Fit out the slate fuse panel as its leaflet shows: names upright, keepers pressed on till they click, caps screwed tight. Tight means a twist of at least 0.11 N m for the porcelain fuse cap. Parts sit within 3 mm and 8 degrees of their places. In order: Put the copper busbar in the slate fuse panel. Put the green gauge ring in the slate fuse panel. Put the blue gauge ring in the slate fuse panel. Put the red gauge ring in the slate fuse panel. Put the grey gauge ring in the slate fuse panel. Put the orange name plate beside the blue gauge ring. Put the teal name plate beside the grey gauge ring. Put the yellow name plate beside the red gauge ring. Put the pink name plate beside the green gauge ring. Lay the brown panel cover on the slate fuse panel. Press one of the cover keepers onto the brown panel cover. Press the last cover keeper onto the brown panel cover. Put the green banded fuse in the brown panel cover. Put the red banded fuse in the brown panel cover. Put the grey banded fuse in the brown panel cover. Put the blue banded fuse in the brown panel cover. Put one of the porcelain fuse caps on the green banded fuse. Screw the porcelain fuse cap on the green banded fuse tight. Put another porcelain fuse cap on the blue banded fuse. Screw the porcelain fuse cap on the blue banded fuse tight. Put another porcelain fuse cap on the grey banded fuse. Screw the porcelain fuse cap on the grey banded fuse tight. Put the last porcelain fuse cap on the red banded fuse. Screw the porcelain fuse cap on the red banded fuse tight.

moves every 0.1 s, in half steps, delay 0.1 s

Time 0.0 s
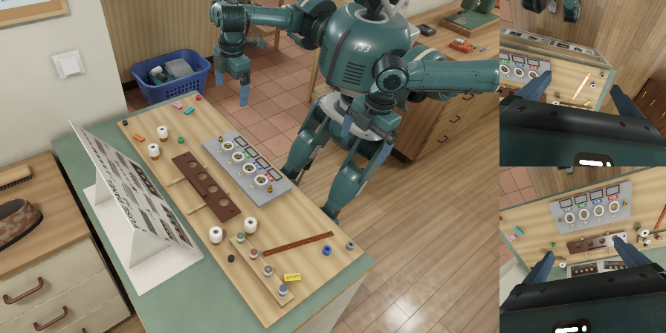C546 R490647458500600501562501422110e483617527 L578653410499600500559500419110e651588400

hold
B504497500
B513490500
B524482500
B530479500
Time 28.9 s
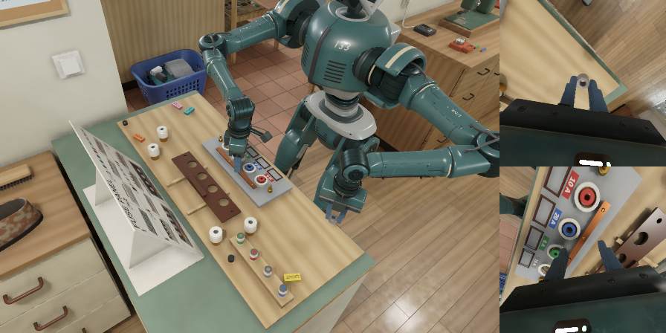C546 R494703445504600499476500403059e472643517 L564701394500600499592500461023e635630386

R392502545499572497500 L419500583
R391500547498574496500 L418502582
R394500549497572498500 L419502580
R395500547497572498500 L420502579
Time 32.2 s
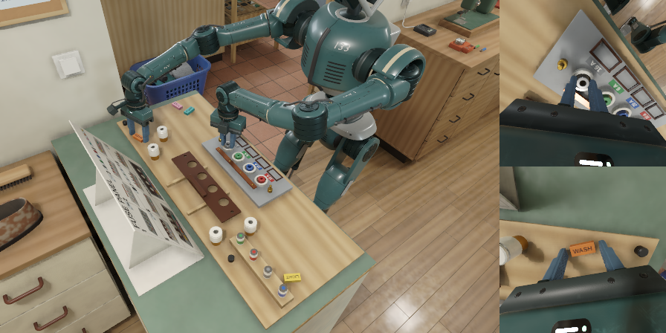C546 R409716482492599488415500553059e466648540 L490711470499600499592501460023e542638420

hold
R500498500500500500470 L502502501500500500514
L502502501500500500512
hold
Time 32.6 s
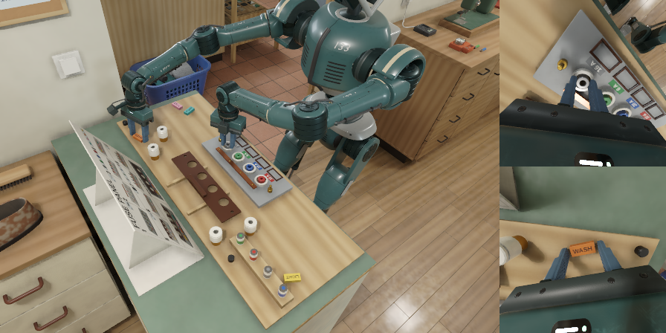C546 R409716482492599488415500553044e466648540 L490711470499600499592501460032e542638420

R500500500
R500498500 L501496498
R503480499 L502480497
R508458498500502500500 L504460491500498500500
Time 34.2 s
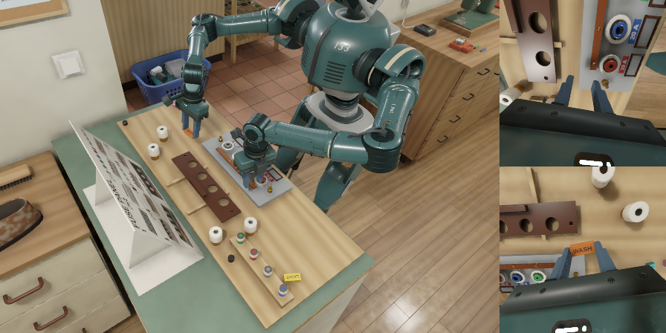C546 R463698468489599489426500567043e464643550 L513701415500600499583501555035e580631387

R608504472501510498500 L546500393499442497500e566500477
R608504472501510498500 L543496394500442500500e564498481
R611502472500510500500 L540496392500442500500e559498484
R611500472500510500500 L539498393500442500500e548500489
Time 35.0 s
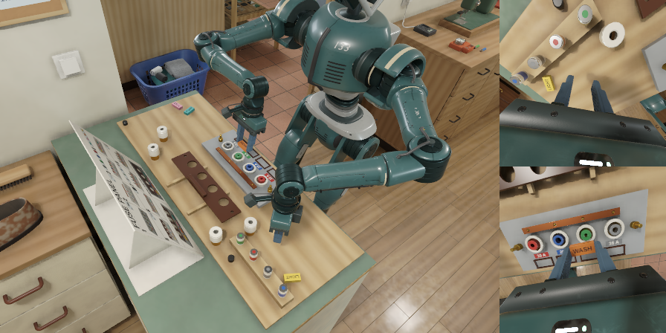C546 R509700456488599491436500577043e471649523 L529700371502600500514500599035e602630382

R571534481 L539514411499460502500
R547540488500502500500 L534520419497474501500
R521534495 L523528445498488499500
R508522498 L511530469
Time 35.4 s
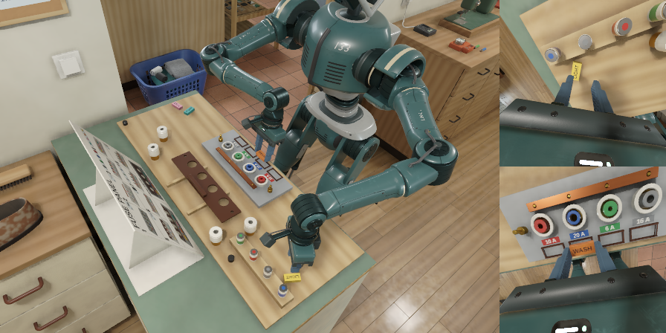C546 R519707453488599491438500578043e476654515 L536704355501600500492500600035e604632382

R502512501 L503520488
R500508500
R500506500
hold
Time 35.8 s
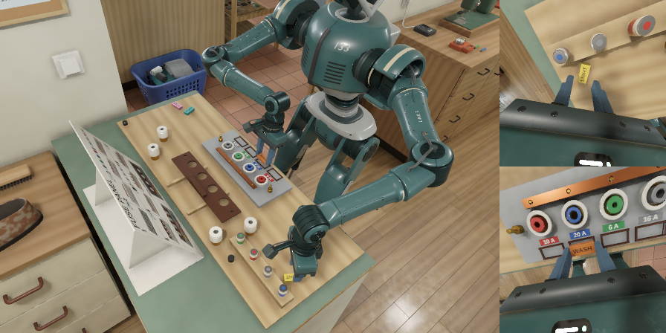C546 R520709453489599491438500578043e476655516 L536707353501600500492500600035e603634382

R500500500
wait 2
R500506500
R501512498
R501514498
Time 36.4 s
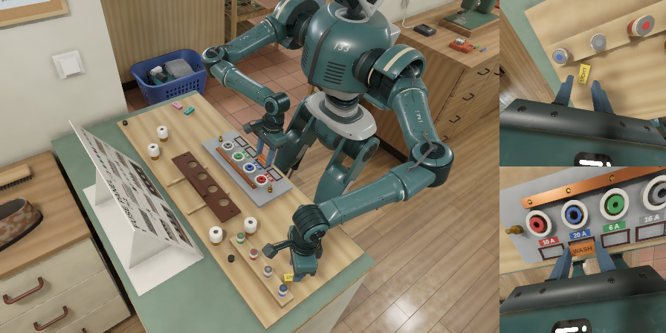C546 R520710453489599491438500578043e476656516 L536707353501600500492500600035e603634382

R501510498
R502508501
R502506501
hold
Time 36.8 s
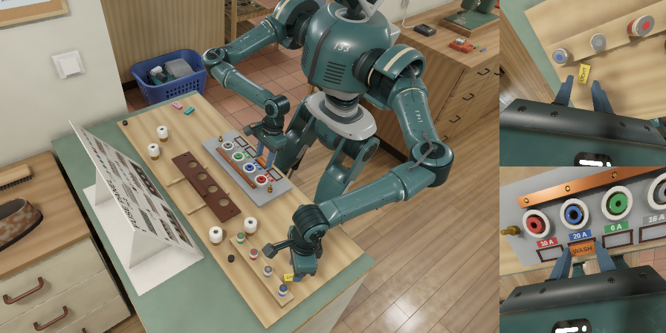C546 R520712453489599491438500578043e476656516 L536707353501600500492500600035e603634382

hold
R500502500500500500515
R500502500500500500508
hold
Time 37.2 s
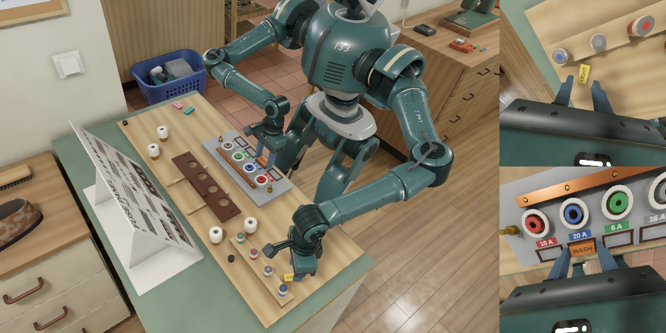C546 R520712453489599491438500578051e476656516 L536707354501600500492500600035e603634382

hold
R498498499
R496486502
R492470509
R472468527500498500500
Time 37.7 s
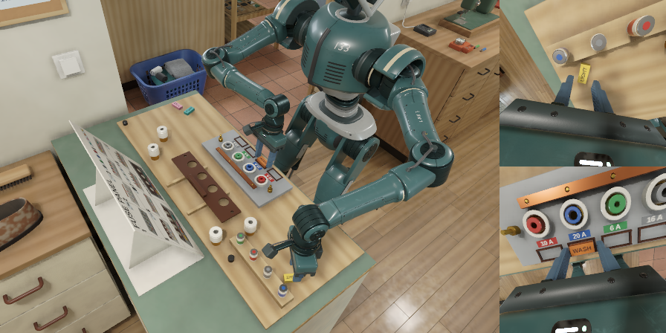C546 R519709454489599491438500578051e476655516 L536707353501600500492500600035e603634382

R450474546500496500484
R433484563502494497500
R427492571502490497500e461476599
R422496575502488497500
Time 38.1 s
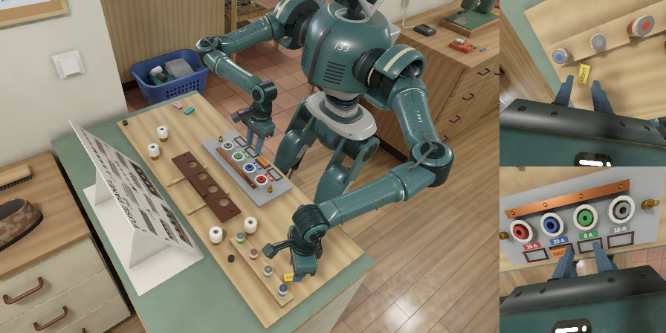C546 R507706466491599491434501575035e468651533 L536707353501600500492500600035e603634382

R421496577505486496500
R423498578505486496500
R424498579505488496500
R424498579505488496500
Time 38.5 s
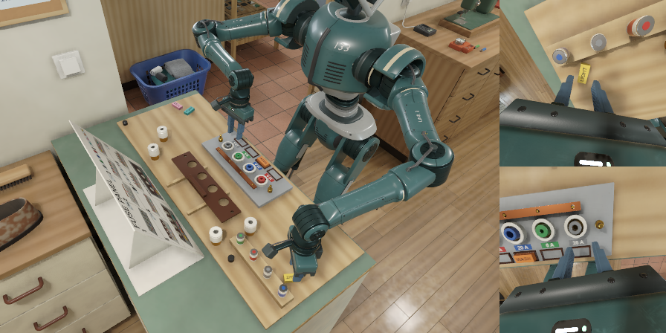C546 R491705482494600493427501569035e465647556 L536707353501600500492500600035e603634382

R422500575504488498500
R422500575504486498500
R423502578505486496500
R421500577505488496500
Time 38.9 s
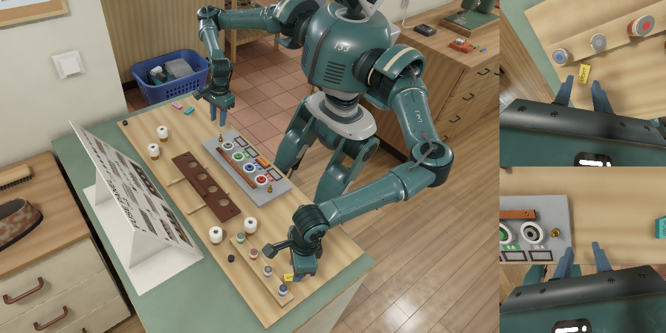C546 R475705498497600495421501561035e468643576 L536707353501600500492500600035e603634382

R423500574504488498500e523474566
R422500572504488498500
R422500572504488498500
R427502569504490498500
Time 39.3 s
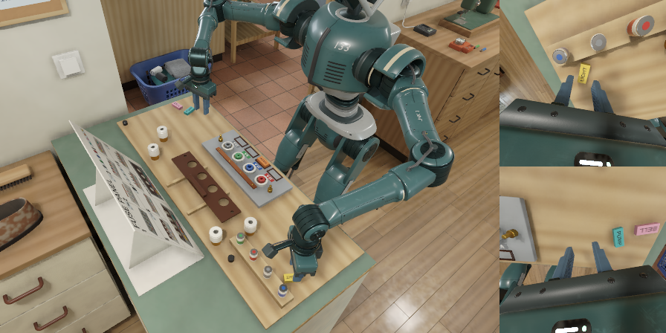C546 R459705514500600498416501554035e473638588 L536707353501600500492500600035e603633382

R436504563503492499500
R454508546
R472510527
R488508511
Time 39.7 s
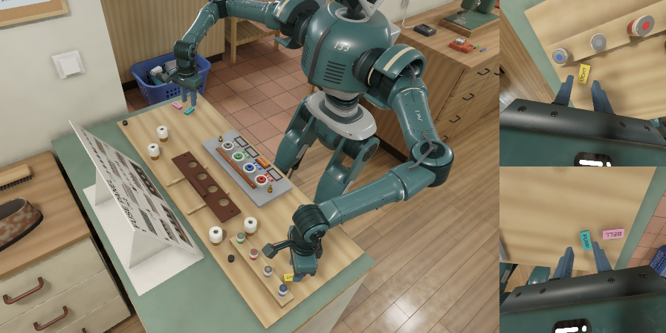C546 R449706524500600499414501551035e476637593 L536707354501600500492500600035e603633382

hold
hold
hold
R502512501
R504526501
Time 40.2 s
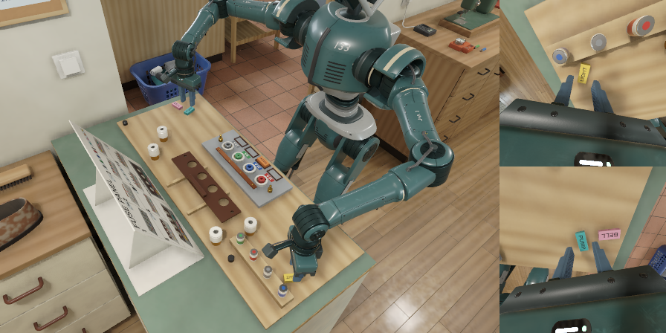C546 R448707524500600499414501551035e476638593 L536707353501600500492500600035e603633382

R504538501
R503540499
R501532498
R500522500
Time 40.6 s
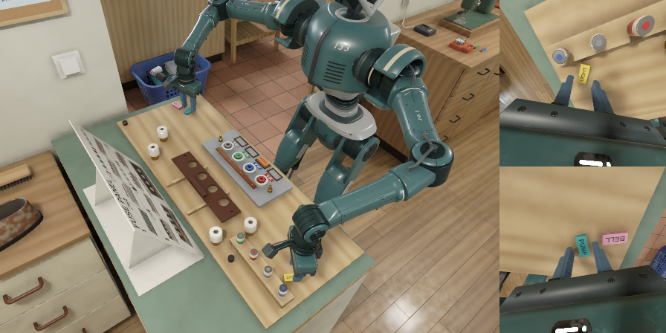C546 R449715524500600499414501551035e475640592 L536707353501600500492500600035e603633382

R500512500
hold
hold
hold
R500500500500500500472
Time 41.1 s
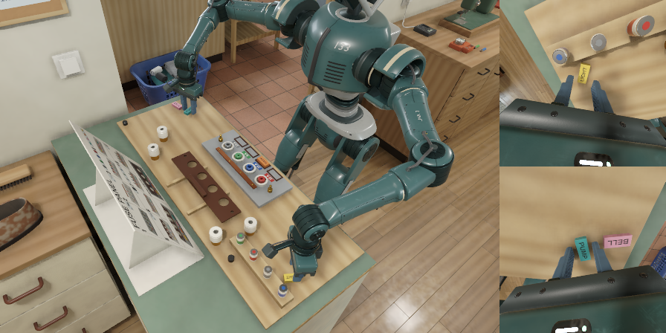C546 R449717524500600499414500551035e475640592 L536707353501600500492500600035e603633382

hold
hold
hold
hold
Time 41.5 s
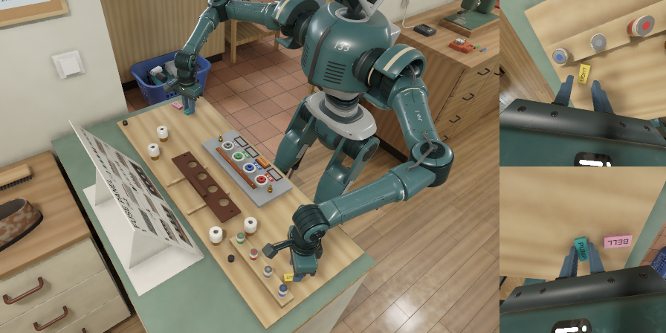C546 R449717524500600499414500552019e475640592 L536707353501600500492500600035e603633382

hold
R501488498
R503466495500498500500
R520452482500488500500
R546454461500470500500
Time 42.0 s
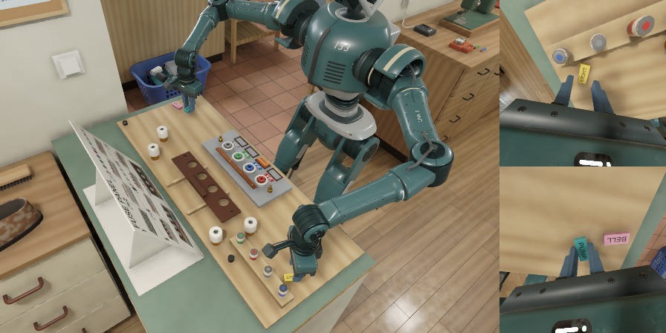C546 R451711523500600499413501549019e475639592 L536707353501600500492500600035e603633382

R569468441500452500500
R583484428500440500500e475504454
R589496423501436498500e470506441
R591500419501436498500
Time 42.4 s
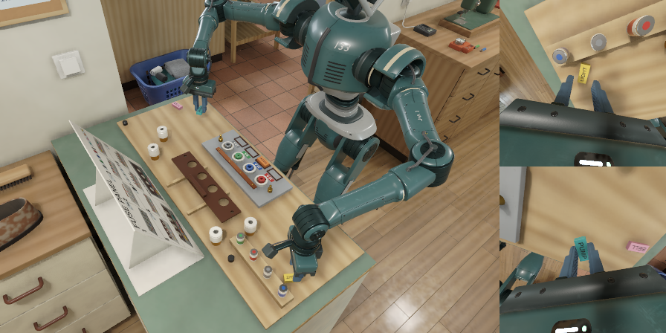C546 R467707509500600499401500511019e471640584 L536707353501600500492500600035e603633382

R589500423500436500500
R588500427498436499500
R587498429498438499500
R587498426500436500500
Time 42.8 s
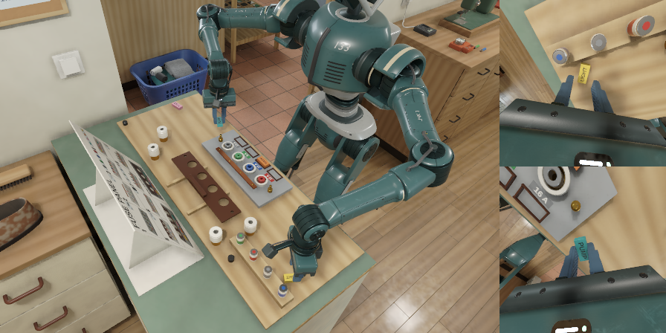C546 R485706494501600499406500466019e466643567 L536707354501600500492500600035e603633382

R577502429500444500500e489506398
R565506440501460498500e495506415 L500500500
R548506455498478499500
R532508474498490499500
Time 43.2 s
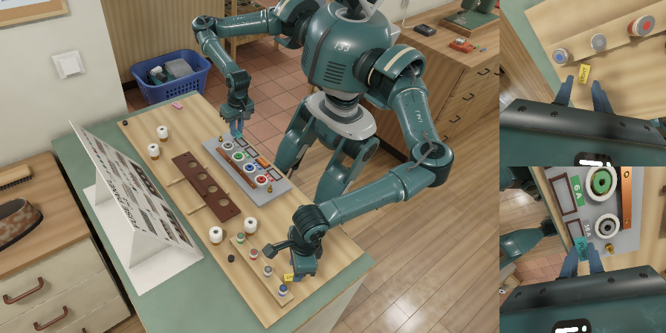C546 R499707482501600500421501439019e464645548 L536707353501600500492500600035e603633382

R515510488
R506510495
hold
R500504500
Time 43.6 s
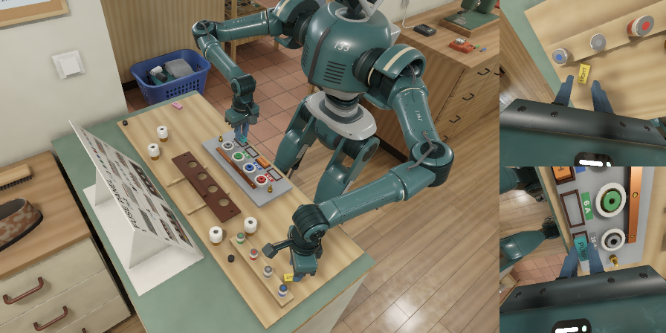C546 R501709480501600499422501438019e465647546 L536707354501600500492500600035e603633382

hold
R502500501
hold
hold
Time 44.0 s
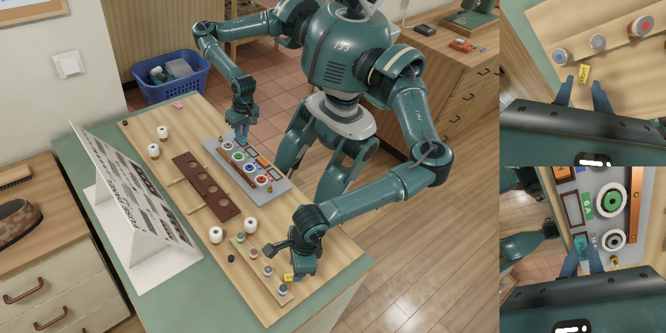C546 R501709480501600499422501438019e465647546 L536707354501600500492500600035e603633382

hold
R497508501 L497514501500498500500
R497514501 L496528502
R499516502 L496538502500498500500
R502514501 L497540501
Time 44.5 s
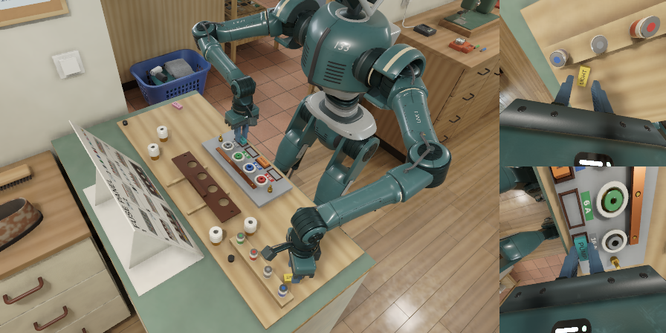C546 R501711481501600499422501438019e465648546 L535711354501600500491500600035e602635382

R502510501 L498532499
R502506501 L501522498
L501510498
hold
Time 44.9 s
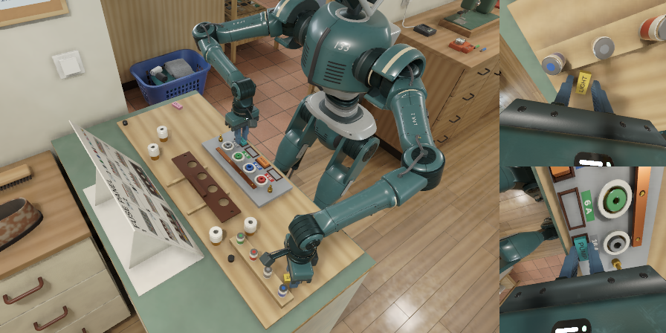C546 R501713481501600499422500438019e465648546 L535716354501600500491500600035e601638382

hold
R500502500
R500502500500500500515 L500500500500500500473
R500502500500500500508
hold
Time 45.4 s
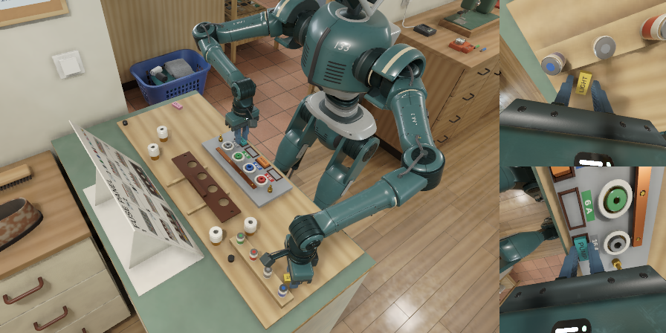C546 R501713481501600499422500438028e465648546 L535716353501600500491500600026e601638382

hold
R500498500 L500496500
R499482502 L501478503
R491466506500502500500 L500458510500502500500
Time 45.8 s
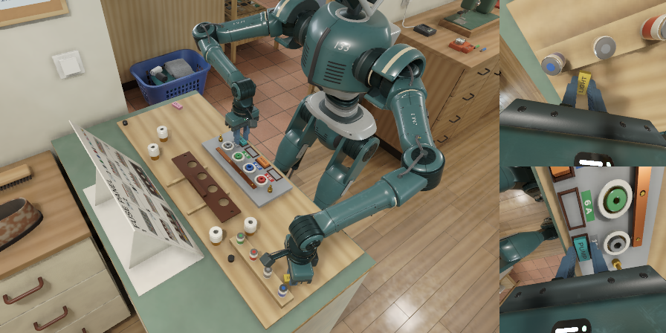C546 R501712481501600500422501438027e465648546 L535716354501600500491500600019e601637382

R465462522500514500500 L497444537500512500500
R437470542500528500532 L494442569500522500500
R418480563500544500500 L489456594500532500500
R413488571500554500500 L490476607501538498500
